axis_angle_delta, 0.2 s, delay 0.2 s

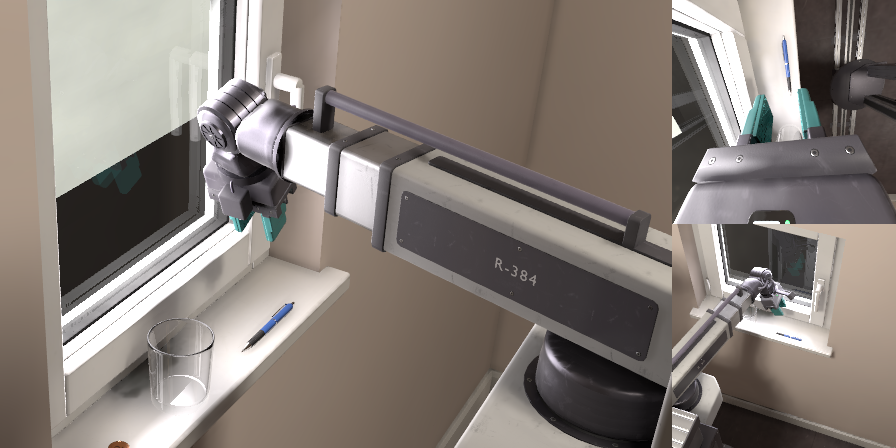R 539 -197 188, 1 -40 -91, -100 -3 0, 34. Camera -55 885 863, 36 -80 -48, -89 -45 8

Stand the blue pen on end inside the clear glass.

position: 0.0 0.0 -4.8
